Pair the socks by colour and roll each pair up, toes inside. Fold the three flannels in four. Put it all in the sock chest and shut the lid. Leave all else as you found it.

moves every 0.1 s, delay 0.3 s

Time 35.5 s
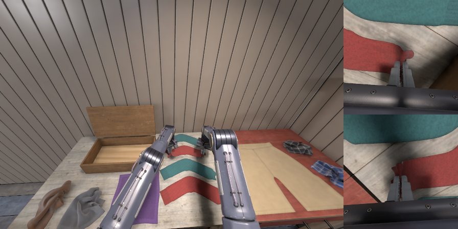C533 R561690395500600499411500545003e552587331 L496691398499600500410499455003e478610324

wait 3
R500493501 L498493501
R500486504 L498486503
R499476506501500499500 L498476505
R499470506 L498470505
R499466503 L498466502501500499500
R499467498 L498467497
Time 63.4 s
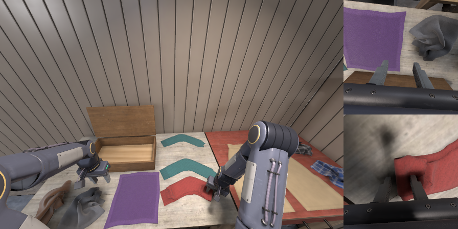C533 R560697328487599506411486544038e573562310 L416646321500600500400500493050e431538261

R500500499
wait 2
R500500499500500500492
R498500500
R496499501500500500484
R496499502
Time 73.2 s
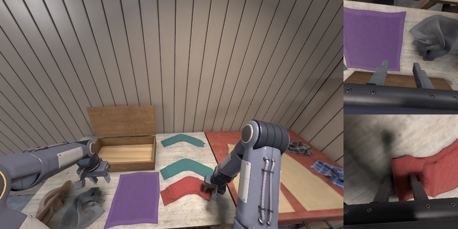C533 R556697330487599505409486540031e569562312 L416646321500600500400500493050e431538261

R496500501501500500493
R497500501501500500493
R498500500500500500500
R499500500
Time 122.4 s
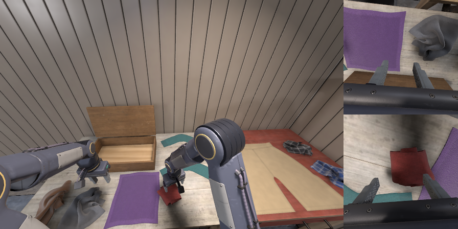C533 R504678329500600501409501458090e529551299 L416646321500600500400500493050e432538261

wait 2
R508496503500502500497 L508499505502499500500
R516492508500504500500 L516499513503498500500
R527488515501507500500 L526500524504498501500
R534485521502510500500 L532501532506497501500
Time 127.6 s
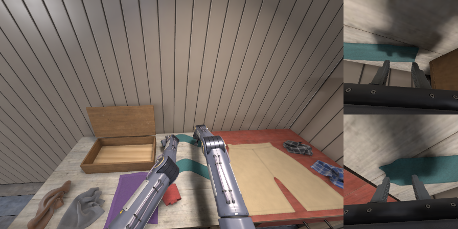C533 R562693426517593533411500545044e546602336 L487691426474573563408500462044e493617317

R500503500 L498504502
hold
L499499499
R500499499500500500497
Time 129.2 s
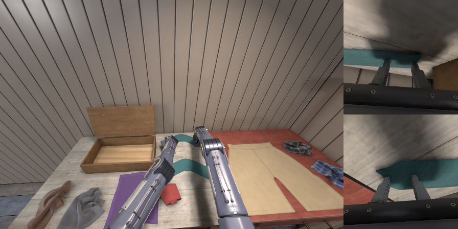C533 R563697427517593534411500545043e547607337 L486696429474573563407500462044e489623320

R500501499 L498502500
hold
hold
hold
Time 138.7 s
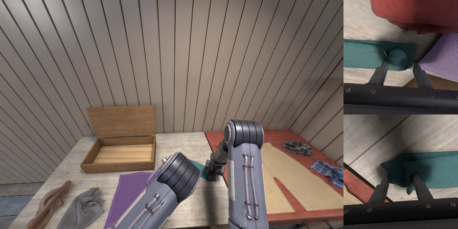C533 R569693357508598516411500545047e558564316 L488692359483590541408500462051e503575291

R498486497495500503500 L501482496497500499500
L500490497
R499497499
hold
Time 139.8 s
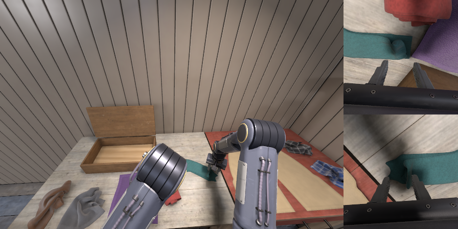C533 R568683355500600500411500545045e564559311 L489679356487594532408500462051e495563288

R499501500 L495493494499501499500
R499503500500501500503 L490485489497502499500
R498505500 L483476482495504498500
R498507500500501500504 L478469476493505498500
R498508500500501499500 L474467474493505497500
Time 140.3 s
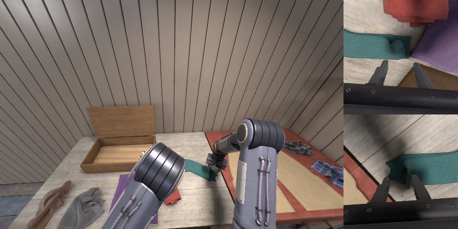C533 R568684355500600500411500545045e563560311 L488677354488594531407500463051e494562287

R499507500500502499504 L472470476493505497500
R499507500 L470474477492505498500
R499507499500501500500 L469478478492505498500
R499506499 L467482480493505499500
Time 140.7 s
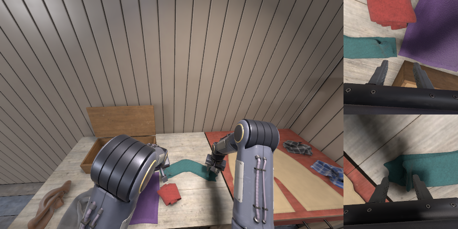C533 R567687356500600500411501546052e563562314 L479665345493597523405500469051e479550282

R499505499 L466484482495504499500
R499506499 L465486482496504499500
R499506499 L462487483497504500500
R499506499 L460488483497504500500
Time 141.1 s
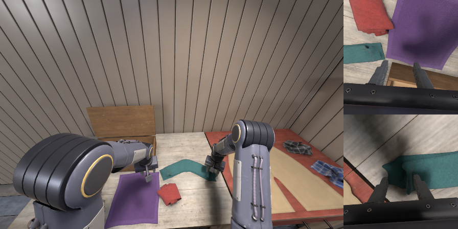C533 R567690356501600499412501548052e563564316 L466656337497599513403500477051e462542276

R500505499 L460488484497504500500
R500505499 L457489485497504500500
R500505500 L456491485496503500500
R500505500 L456493486496503500500
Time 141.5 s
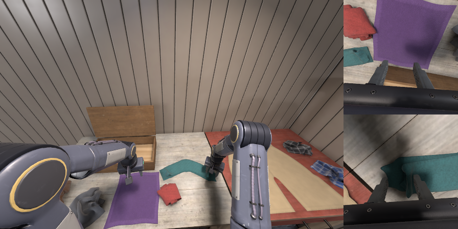C533 R567693356501600499412501548052e563566317 L450651330499600509402500482051e448539269

R500504499 L455493487497504500500
R500503499 L456495489497504500500
R500503499 L461497491497503500500
L470498493498502500500
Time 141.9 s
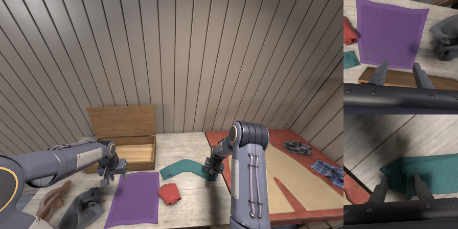C533 R567695356501600500412501548052e563567319 L432647324500600504401500488051e436538263

R500501499 L479499495
L489499497500501500500
hold
R500500499
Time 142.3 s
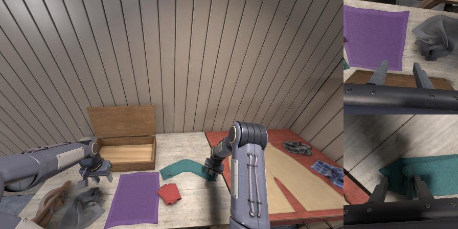C533 R568696356501600500412501548052e563568319 L417646321501600500400501492051e430539260

hold
hold
hold
L501500499
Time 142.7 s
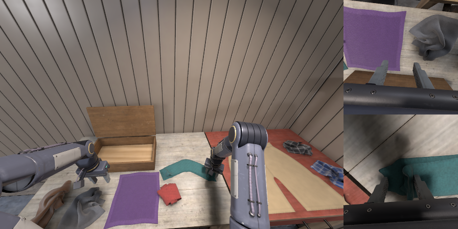C533 R567697356501600500412501548052e563569320 L415646321501600500400501493051e429539260

R501500500
L501499499
hold
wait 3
R500500499
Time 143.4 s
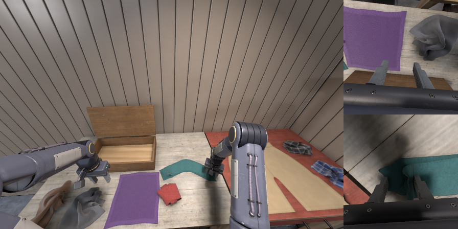C533 R568697356500600500412501548052e563569320 L416646321501600500400501493051e429539260

R500501499
R500502499500501500500
hold
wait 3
R499501500500500500490
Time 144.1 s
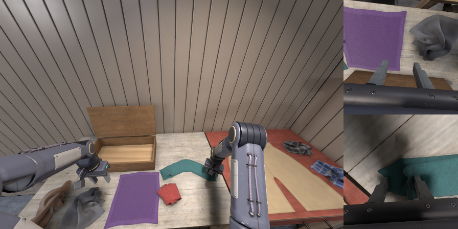C533 R568697356500600500412500548052e563569320 L416646321501600500400501493051e429539260

R497501501
R496501501500500500481
R495500502
R495500502500500500475
R495501502
R495501501500500499490
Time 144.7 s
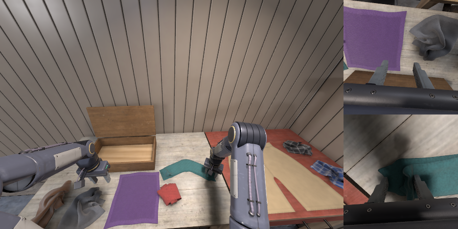C533 R567697357500600500412500548048e563569320 L416646321501600500400501493051e429539261

R495500502
R496501501500500500493
R496501501500500500493
R498501500
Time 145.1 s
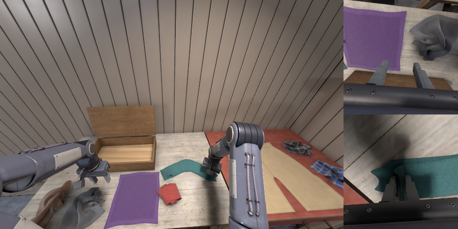C533 R564697358500600500413500548014e561570321 L416646321501600500400501493051e429539260

R498501500
hold
R500501499500500500490
R500501499
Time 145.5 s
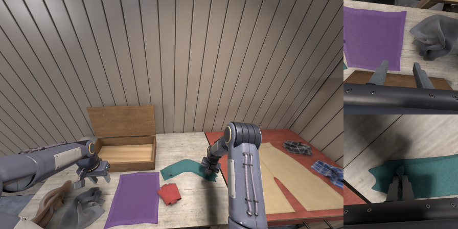C533 R563697359501600500413501549006e560570321 L416646321501600500400501493051e429539261

hold
hold
R500497499499499499500
R499493499498499498500
R498489500498500496500
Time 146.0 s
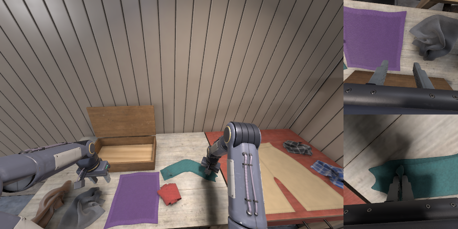C533 R563697359501600500413501549005e560570321 L416646321501600500400501493051e429539261

R496485501497500494500
R494486502496500492500
R493489503495500490500
R491492504493499488500
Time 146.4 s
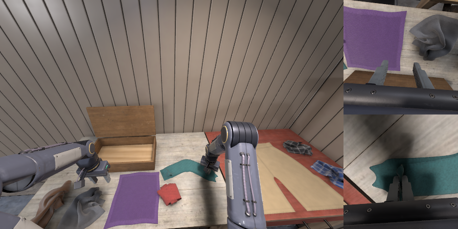C533 R562694359505600497412505548005e556568321 L416646321501600500400501493051e429539260

R489493505492499487500
R490495505493500486500
R490498505494500487500
R490502505494500488500
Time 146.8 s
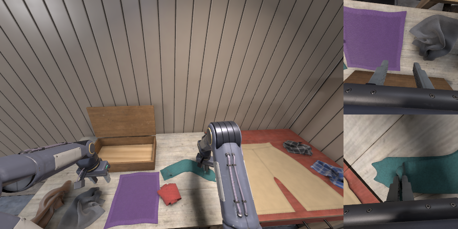C533 R559690361520597488414523546004e544569321 L416646321501600500400501493051e429539260

R492505504494500488500
R493508503494500489500
R494509502495500492500
R495508502497500494500
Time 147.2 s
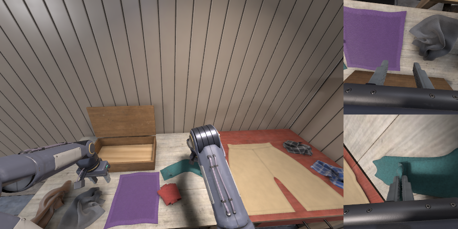C533 R555690363538590479421543543004e530576324 L416646321501600500400501493051e429539260

R497506501498500495500
R499503500
hold
hold
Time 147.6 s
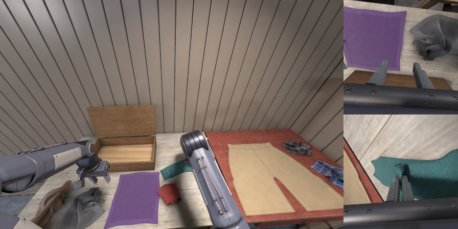C533 R552693364548584474426555540004e522586326 L416646321501600500400501493051e429539260

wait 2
R501499499500500500518
hold
R499499500
R497499501
R493499503501500502500
R490500505502500505500
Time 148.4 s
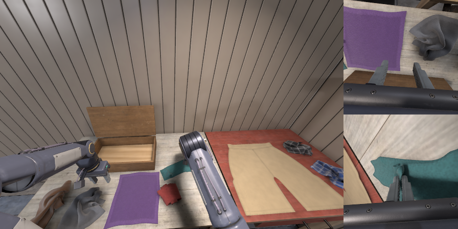C533 R552694364549583473427556540004e521587327 L416646321501600500400501493051e429539260

R486500508504500507500
R484501509505500508500
R483500509505500509500
R485499508505500509500
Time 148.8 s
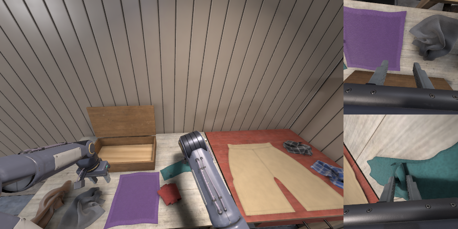C533 R548694366545586475425552541022e521587327 L416646321501600500400501493051e429539260

R489495506505500509503
R493490504504500508504
R495486502504500508500
R497483500504500508504
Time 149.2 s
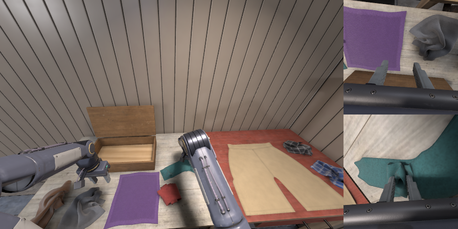C533 R541694370534592481419539544022e524584326 L416646321501600500400501493051e429539260

R504485497504500508500
R511489494504500508503
R517492490504501508500
R522492487504501508503
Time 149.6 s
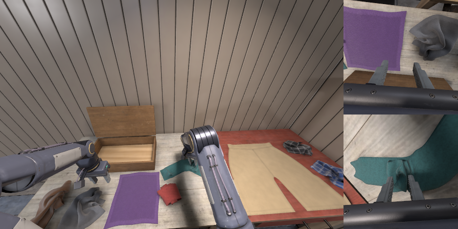C533 R540688371523596487415527546029e529577324 L416646321501600500400501493051e429539260

R525494485505500508500
R524496485504500507500
R522498486503500506500
R521500488502500504504
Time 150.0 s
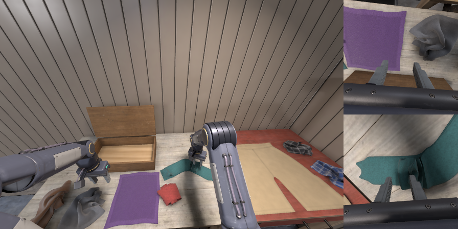C533 R547685367512599493413514548035e540568320 L416646321501600500400501493051e429539260

R521503487502500503500
R520505487502500503500
R518506488
R516506490501500502500
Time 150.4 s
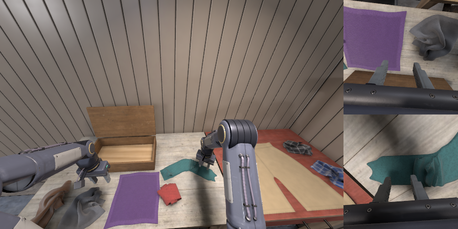C533 R556684362504600497412505548039e551563317 L416646321501600500400501493051e429539260

R512505492
R509504494500500501503
hold
hold
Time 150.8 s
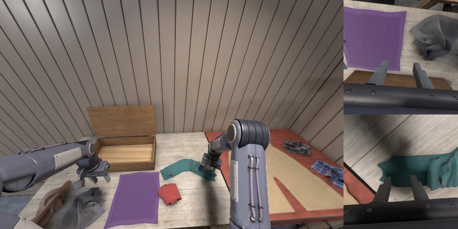C533 R564687357501600499412501548039e559563315 L416646321501600500400501493051e429539260

R500499499
hold
hold
hold
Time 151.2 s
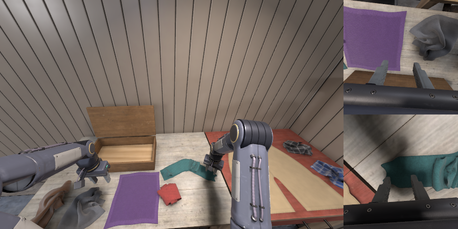C533 R565688357500600499412500548042e561563315 L416646321501600500400501493051e429539260

R496498501
R491496504501500500497
R486494507
R482493509
R479494510
R479495510500500500496
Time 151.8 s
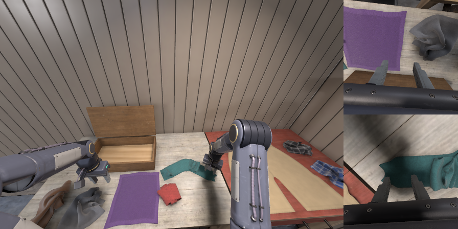C533 R563687357500600500412500548042e560563315 L416646321501600500400501493051e429539260

R480496511
R479497511
R479499511
R480499511501500501495
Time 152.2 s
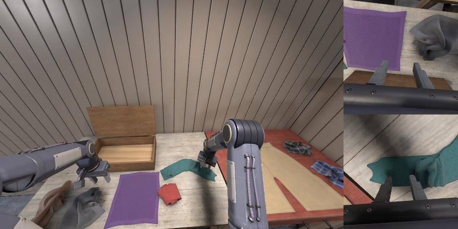C533 R555685362500600500412500548035e554563316 L416646321501600500400501493051e429539260

R481501509
R483501508500500500500
R488501506
R492501504
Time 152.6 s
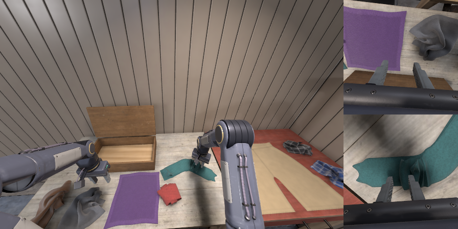C533 R547685367500600500412500548030e549564318 L416646321501600500400501493051e429539260

R496500501
R499500500
hold
hold
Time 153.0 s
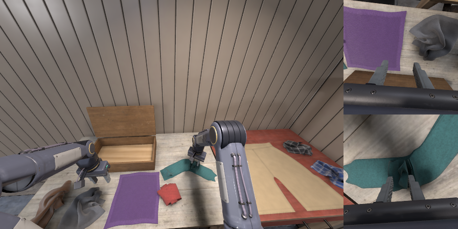C533 R541685370500600500412500548030e546567319 L416646321501600500400501493051e429539260

R501501499500500500497
R502504499500500500495
R503508499
R504511499
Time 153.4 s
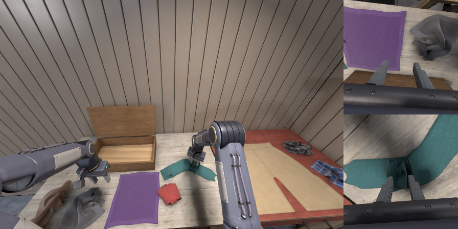C533 R540685370500600500412500548030e545567320 L416646321501600500400501493051e429539260

R503512499
R502512499
R501511499
R500509499
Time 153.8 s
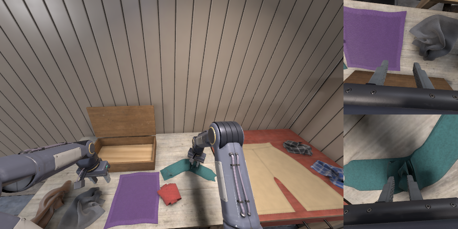C533 R542689370500600500412500548025e546569321 L416646321501600500400501493051e429539260

R500507500501500500497
R500505500501500500508
hold
hold
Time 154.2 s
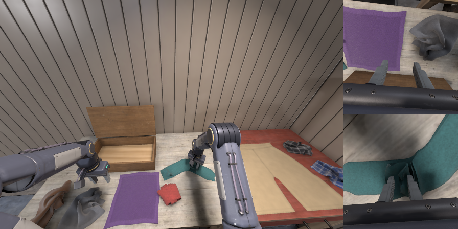C533 R542694370500600500412500548022e545572323 L416646321501600500400501493051e429539260

hold
hold
hold
R500500499500500500490
R500500499500500500490
R500499499500500500490
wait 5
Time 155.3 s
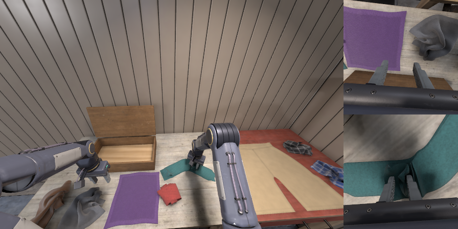C533 R542695370500600500412500548023e545573324 L416646321501600500400501493051e429539260

R501500499500500500493
R501500499500500500493
R500499499500500500495
R500499499
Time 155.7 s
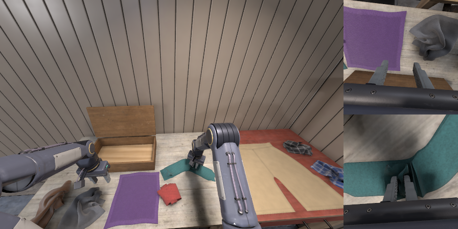C533 R542695370500600500412500548007e545573324 L416646321501600500400501493051e429539260

hold
hold
hold
hold
